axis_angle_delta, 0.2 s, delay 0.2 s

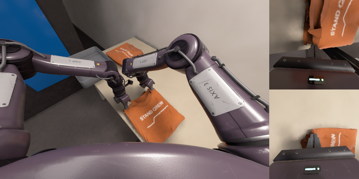R 531 -129 84, 2 -51 -86, -72 -60 34, 2. L 383 48 82, -27 -22 -94, -72 -60 34, 2. Base. Head 0 55. Camera 115 -10 658, 58 1 -82, 0 -100 -1

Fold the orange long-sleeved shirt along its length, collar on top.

right position: 0.1 0.0 -0.1; rotation: 0.63 -0.54 0.56 0.1; gripper: 0.0
left position: 0.1 -0.1 -0.1; gripper: 0.1
base: 0.0 0.0 0.0
